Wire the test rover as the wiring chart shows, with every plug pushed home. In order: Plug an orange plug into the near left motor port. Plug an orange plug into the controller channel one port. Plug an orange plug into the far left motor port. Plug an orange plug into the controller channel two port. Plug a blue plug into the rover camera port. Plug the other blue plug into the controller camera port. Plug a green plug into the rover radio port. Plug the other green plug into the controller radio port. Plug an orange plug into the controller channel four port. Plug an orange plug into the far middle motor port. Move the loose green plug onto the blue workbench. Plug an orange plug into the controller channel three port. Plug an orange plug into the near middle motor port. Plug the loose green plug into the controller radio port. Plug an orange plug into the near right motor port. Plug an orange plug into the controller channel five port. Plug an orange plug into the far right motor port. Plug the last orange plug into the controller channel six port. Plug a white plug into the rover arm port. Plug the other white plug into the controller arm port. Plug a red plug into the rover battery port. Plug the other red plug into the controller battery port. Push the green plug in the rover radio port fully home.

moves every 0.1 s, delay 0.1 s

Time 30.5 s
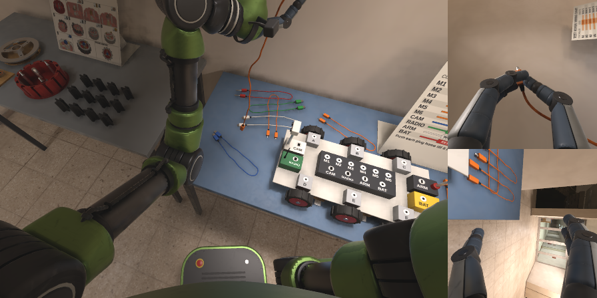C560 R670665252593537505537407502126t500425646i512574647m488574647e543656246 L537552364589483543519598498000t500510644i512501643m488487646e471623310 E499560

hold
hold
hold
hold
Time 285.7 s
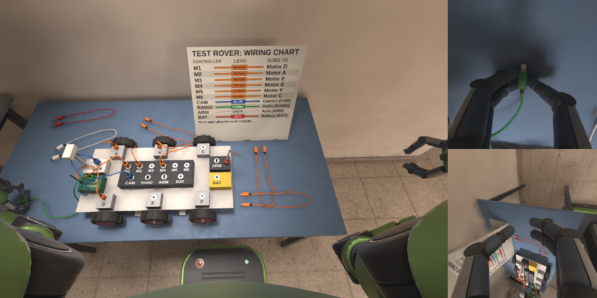C560 R637641322481589540507542410025t500478645i512520647m488520646e585651258 L305708312500600501485499599011t500515645i512486646m488487647e387635265 E499560

Lt500507500i500493500m500492500
Lt500507501
Lt500506501
hold
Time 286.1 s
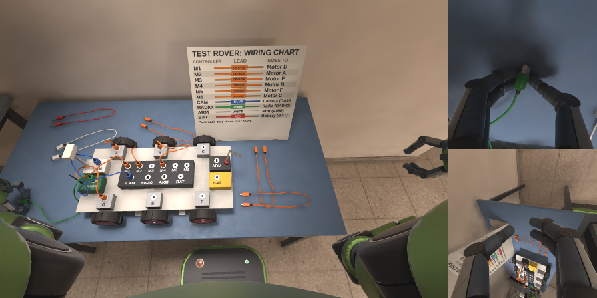C560 R637641322481589540507542410025t500478645i512520647m488520646e585651258 L305708312500600501485499599025t500522645i512480646m488480647e387635265 E499560

Lt500501501m500499500
L501497499i500499501
L501493499
L501486499t500508500i500491501m500491500
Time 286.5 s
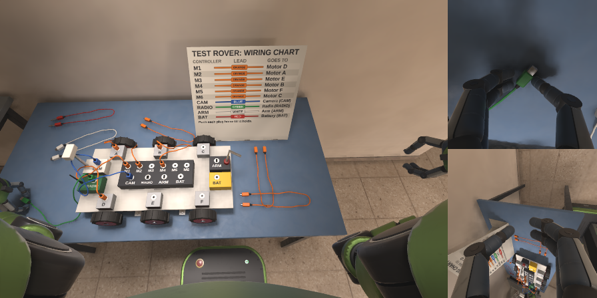C560 R637641322481589540507542410025t500478645i512520647m488520646e585651258 L305708312500600501485499599028t500523646i512478647m488478647e387635264 E499560

L501478500t500511500i500489500m500489500
L501473500
L501472500
L501477499
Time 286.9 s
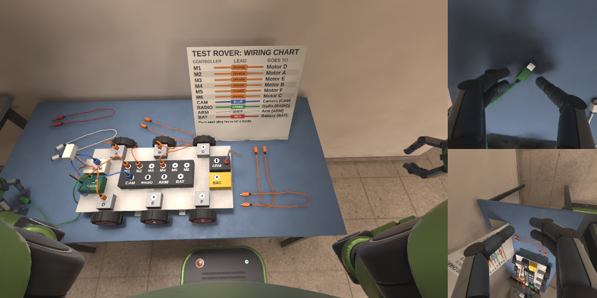C560 R637641322481589540507542410025t500478645i512520647m488520646e585651258 L305702312500600501485499599046t500532646i512469647m488469647e388636264 E499560

hold
L501493499
hold
hold
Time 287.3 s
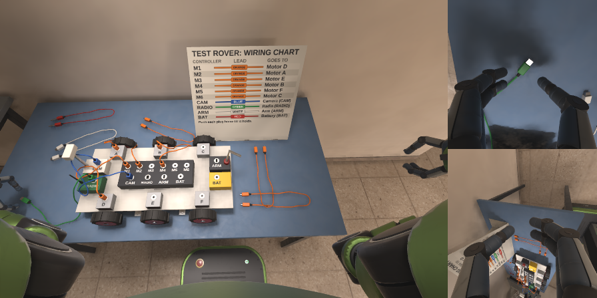C560 R637641322481589540507542410025t500478645i512520647m488520646e585651258 L305697312500600501485499599050t500534646i512467647m488467647e389637264 E499560

hold
L503489503
L506479509
L513470525500502502500
L521468540500505504500
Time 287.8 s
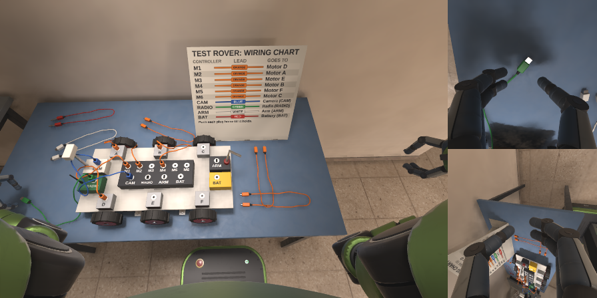C560 R637641322481589540507542410025t500478645i512520647m488520646e585651258 L306694313500600501485499599050t500534646i512467647m488467647e389637264 E499560

L530472555499508507500
L537477563499510509500
L541482566499513511500
L543485566499514512500
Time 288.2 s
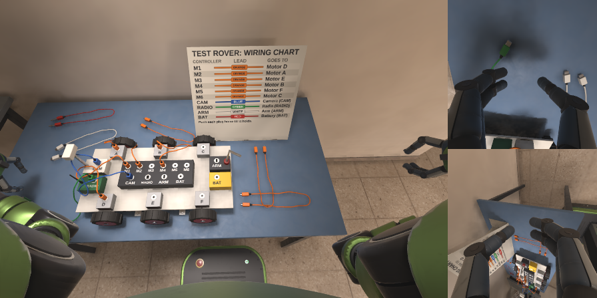C560 R637641322481589540507542410025t500478645i512520647m488520646e585651258 L316685331492600500494499600050t500534646i512467647m488467647e397639272 E499560

L545488566499516514500
L547491566499517515500
L551494564499519516500
L553496562499520516500
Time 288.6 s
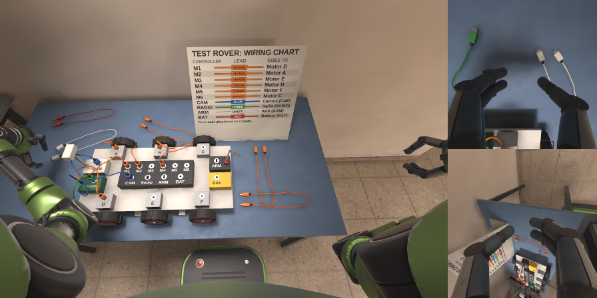C560 R637641322481589540507542410025t500478645i512520647m488520646e585651258 L328681350479598501509501600050t500534646i512467647m488467647e403641277 E499560

L557498560499521517500
L560499558499521517500
L562498556499520517500
L563497553499520517500
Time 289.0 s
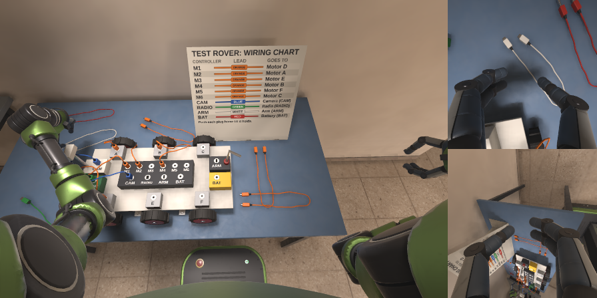C560 R637641322481589540507542410025t500478645i512520647m488520646e585651258 L345680370462592506531506595050t500534646i512467647m488467647e413643282 E499560

L565498549499519516500
L567499546499518515500
L568501544499516514500
L569503542499515513500
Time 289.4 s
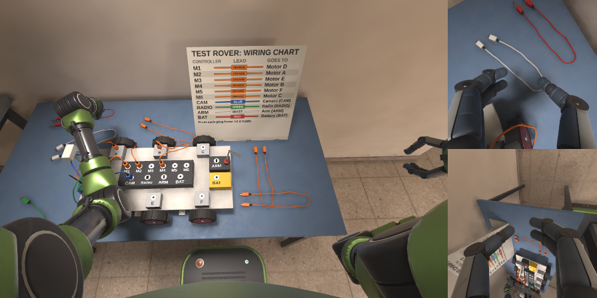C560 R636641321481589540507542410025t500478645i512520647m488520646e585651258 L368680388446583515550516585050t500534646i512467647m488467647e425644287 E499560

L569506540500514512500
L569509536500513510500
L569514533500512509500
L567519531500510508500
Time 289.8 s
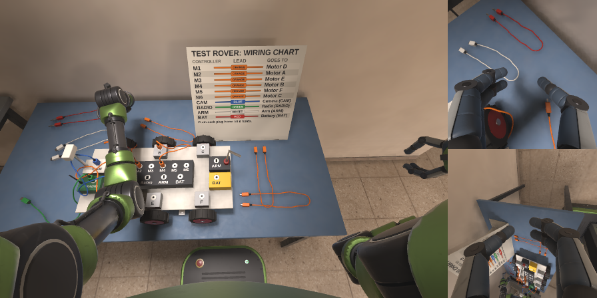C560 R636641321481589540507542410025t500478645i512520647m488520646e584651258 L387681400439576522558524578050t500534646i512467647m488467647e432643290 E499560

L556524525500507505500
L542527519
L525525511
L512521505500501500500
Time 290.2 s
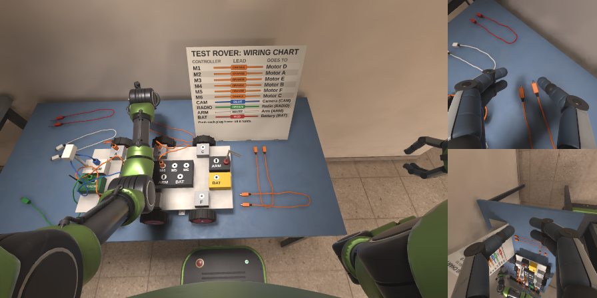C560 R636641321481589540507542410025t500478645i512520647m488520646e584651258 L408689410436572527563529572050t500534646i512467647m488467647e439641296 E499560

L503513501
L500508499
hold
hold
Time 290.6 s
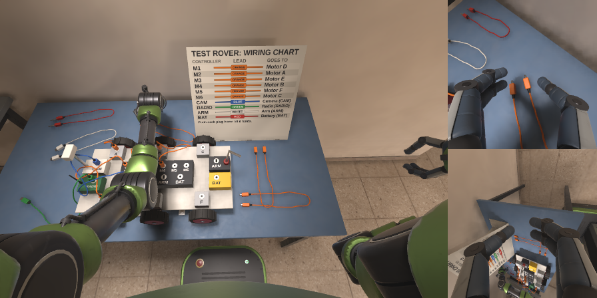C560 R636641321481589540507542410025t500478645i512520647m488520646e584651258 L410694411436572528563529572050t500534646i512467647m488467647e440640297 E499560

hold
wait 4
L498499499
hold
hold
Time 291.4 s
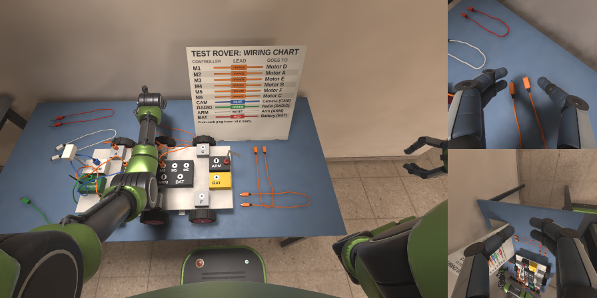C560 R636641321481589540507542410025t500478645i512520647m488520646e584651258 L410694411436572528564529572050t500534646i512467647m488467647e440640297 E499560

hold
L499507499t500495500i500505500m500504500
L499514500t500487500i500512500m500512500
L498522500i500512500m500512500
L498525500500499499500t500495499i500504499m500504499
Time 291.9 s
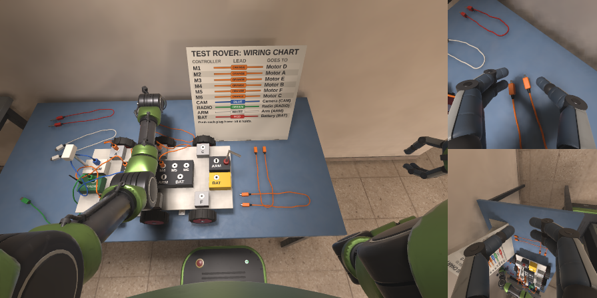C560 R636641321481589540507542410025t500478645i512520647m488520646e584651258 L409697411436572528564529572036t500527646i512474647m488473647e440640298 E499560

L498526500t500487495i500511497m500511497
L499523500t500495499i500503499m500503499
L499518499t500488497i500509498m500509498
L500513499t500504502i500498501m500499501
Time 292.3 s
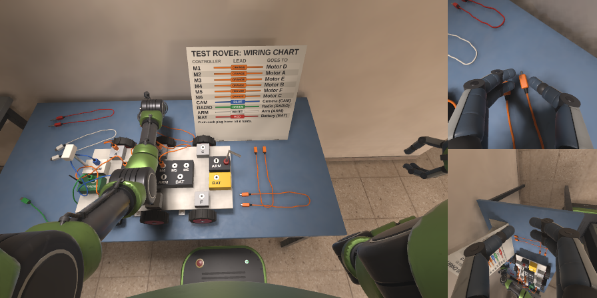C560 R636641321481589540507542410025t500478645i512520647m488520646e584651258 L409705411436572527563529572017t500516644i512482645m488482645e439638300 E499560

L500508499
L500505499
Lm500498501
hold
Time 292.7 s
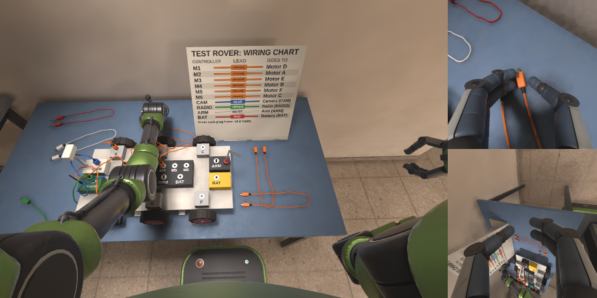C560 R636641321481589540507542410025t500478645i512520647m488520646e584651258 L409708412436572527563528572020t500518645i512481646m488481646e439637301 E499560

Lt500503501
Lt500504501
Lt500498501i500504500m500505500
hold
Lt500497501m500505500
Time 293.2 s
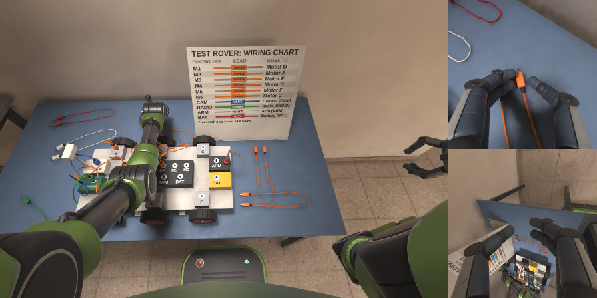C560 R636641322480589540507542410025t500478645i512520647m488520646e584651258 L409708412436572528563528572018t500518645i512482646m488482647e439637301 E499560

Lt500496500i500504500m500505500
Lt500496500i500504500m500505500
Lt500496500m500505500
Lt500501501i500504501m500500499
